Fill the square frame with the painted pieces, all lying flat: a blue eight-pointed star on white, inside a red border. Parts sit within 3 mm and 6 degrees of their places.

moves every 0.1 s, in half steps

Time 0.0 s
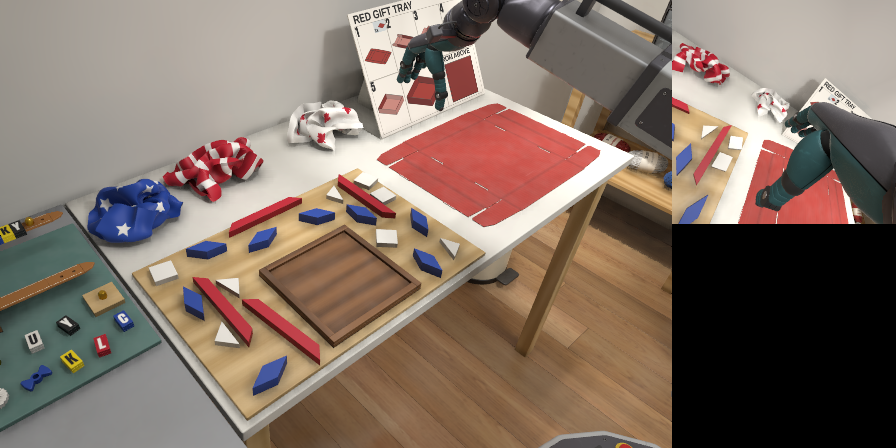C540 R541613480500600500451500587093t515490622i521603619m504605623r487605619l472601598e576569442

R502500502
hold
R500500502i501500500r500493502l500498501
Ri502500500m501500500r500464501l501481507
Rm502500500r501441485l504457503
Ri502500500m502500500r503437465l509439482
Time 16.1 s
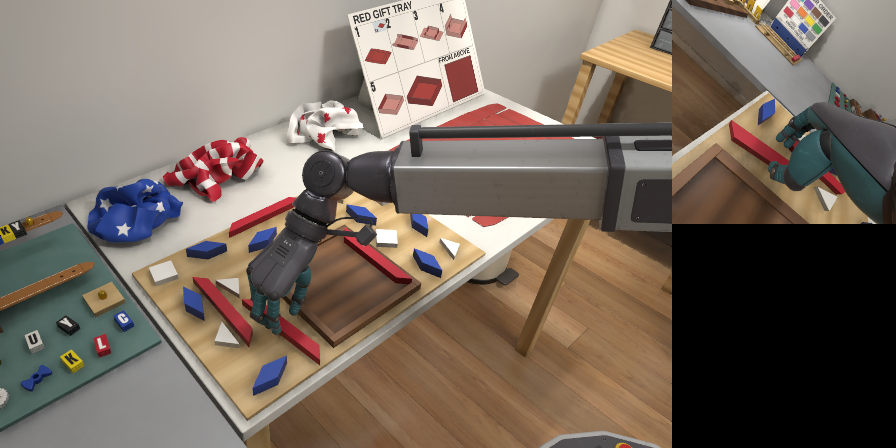C540 R484665386499600497434497425030t515525622i524570623m507570623r491532578l482532570e524609404

hold
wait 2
R500502504
R500506504
R500512504
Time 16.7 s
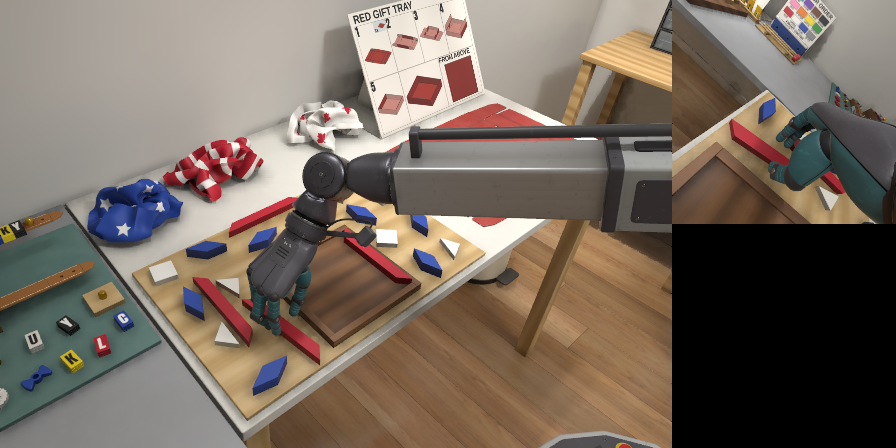C540 R484665386499600497434497425030t515525622i524570623m507570623r491532578l482532570e524610404

R500516504
R500518502
R500516502
R500512502500500502500
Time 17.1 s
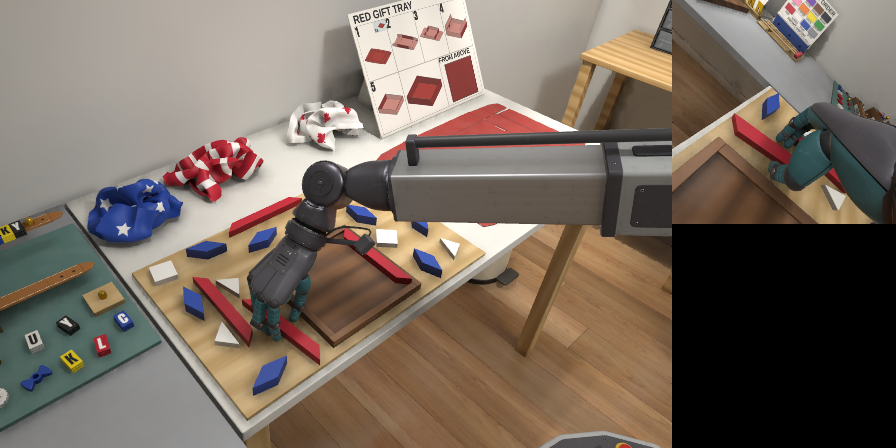C540 R484669386499600497434497425030t515525622i524570623m507570623r491532578l482532570e524613404

R500508502
hold
hold
Rt500504500i500495500m500496500
Rt500505500i500494500m500495500
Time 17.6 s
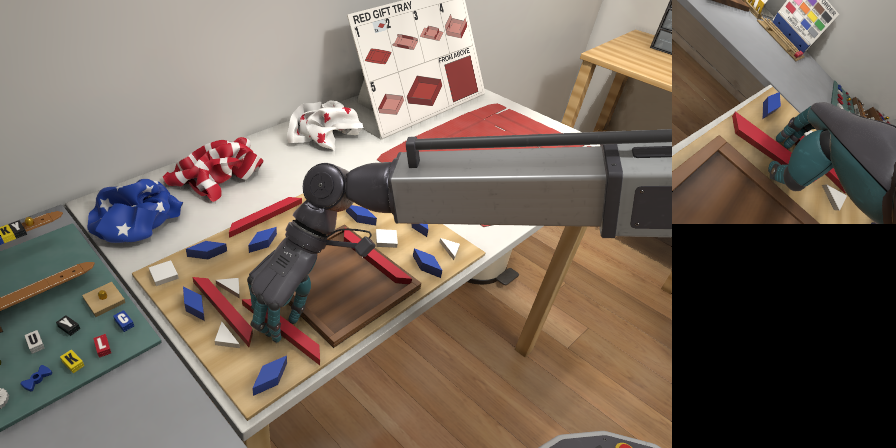C540 R484670386498600497434497425029t515525622i524570623m507569623r491532578l482532570e524614404

Ri500494500m500495500
Rt500505500i500493499m500495500
Rt500505500i500494499m500495500
Ri500495499m500495500
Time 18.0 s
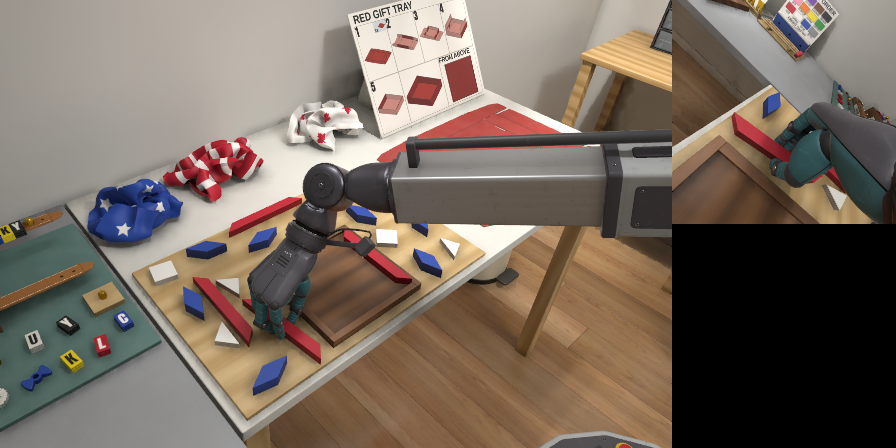C540 R484670386498600497434497425018t515529622i524561623m507562623r491532578l482532570e524614404

Rt500500499i500501500m500495500
Rt500505498i499500500m500498499r500499499
Rt501510497i499497499m499497498r500499497l501500499
Rt501515496i499494499m499495497r500499496l501499496
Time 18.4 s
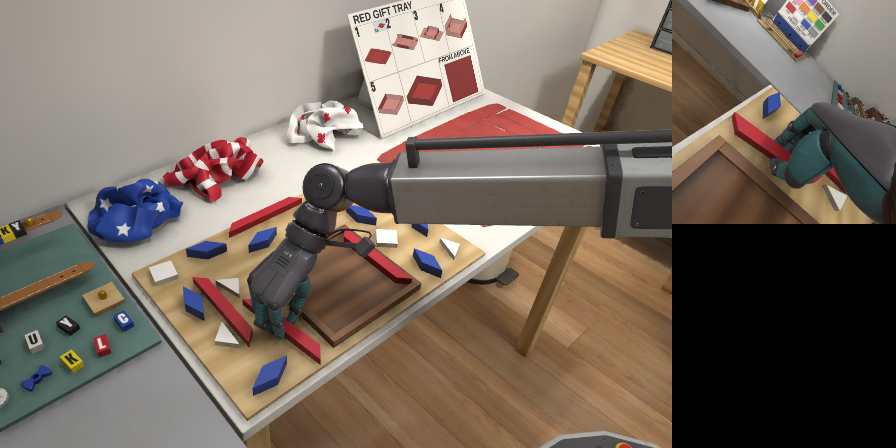C540 R484670386498600497434497425016t515530622i523561623m506561623r491531577l482532569e524614404

Rm499494497r500499496l502499496
Rt501512496r500499496l502499496
Rr500499496l502500496
Rr500499496l501499496
Rr500499496l501499496
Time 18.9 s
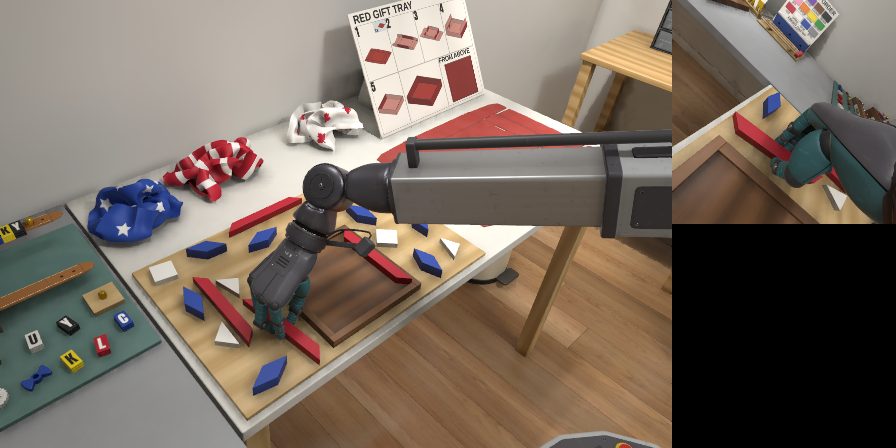C540 R484670386498600497434497425015t515531622i524561623m506561623r492530572l484530562e524614404

R502496502r500499496l500499496
R502486502
R500474502r500499496
R500468502r500499496l500501499
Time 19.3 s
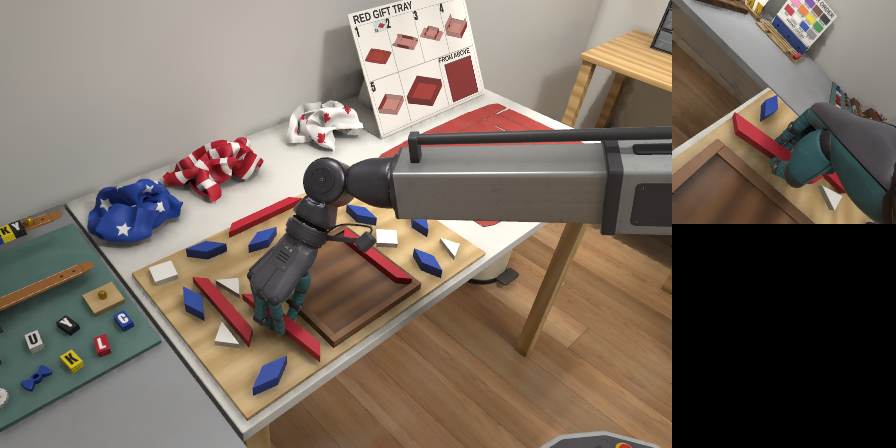C540 R484667386498600497434497425015t515531622i524561623m506561623r492529568l483530559e524612404

R505470508
R510480517498498500500r500500496l500501499
R520486534
R532488553500496500500
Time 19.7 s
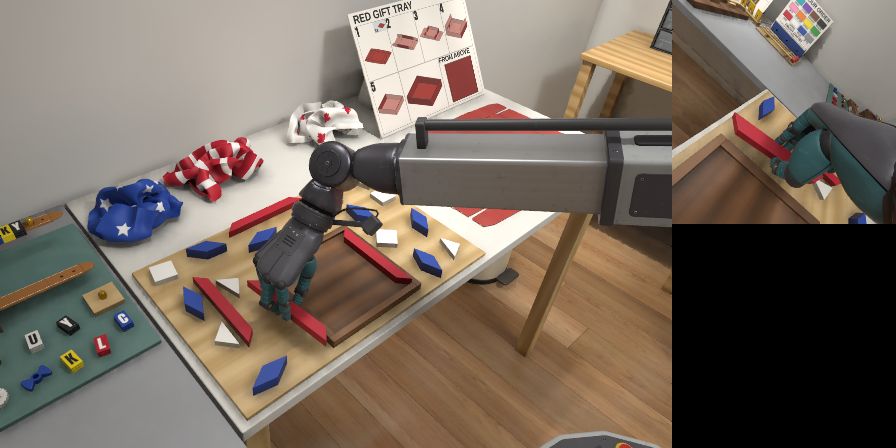C540 R487663391498600497435496425015t515531622i524561623m506561623r492528565l483531557e526608407

R541492566500494500500
R546504576500492500500
R539510564
R524508540
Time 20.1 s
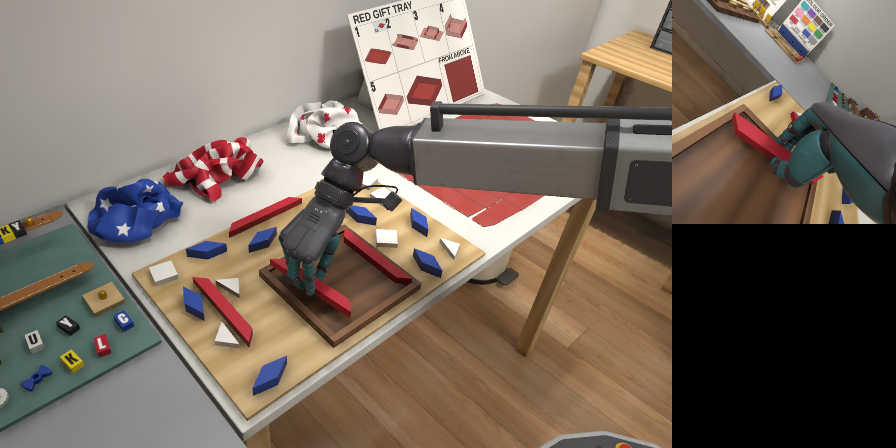C540 R495663403497600496438496422015t515531622i524561623m506561623r492528565l483531557e533608420

R510504517
hold
hold
R500500502500498500500
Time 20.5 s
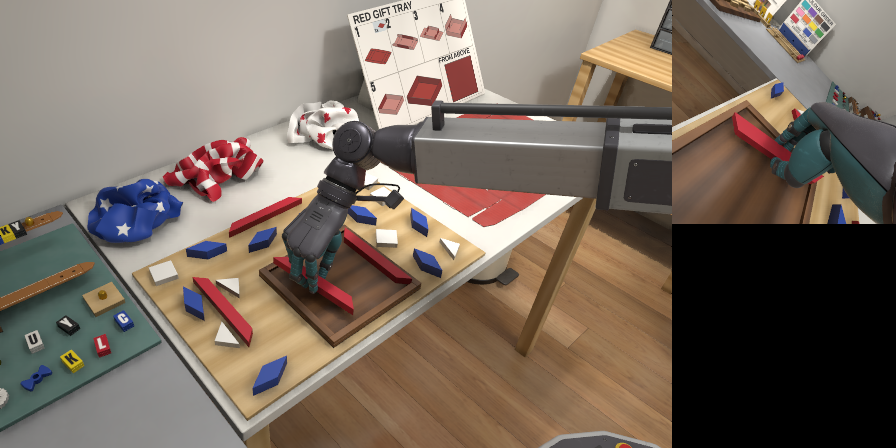C540 R496664405498600497438496422015t515531622i524561623m506561623r492528565l483531557e534609421

hold
hold
R502498502
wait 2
R502506500500500498500
R502514500500502496500
